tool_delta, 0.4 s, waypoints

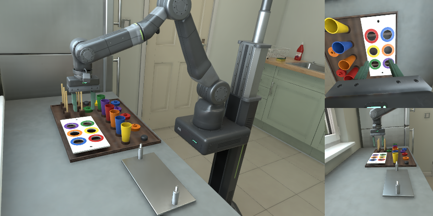R -271 391 872, 0 100 0, -87 0 -50, 56. Base. Camera 523, 4 39 92, 100 -9 0

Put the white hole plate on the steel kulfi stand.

R511509606500499500500 B500500500
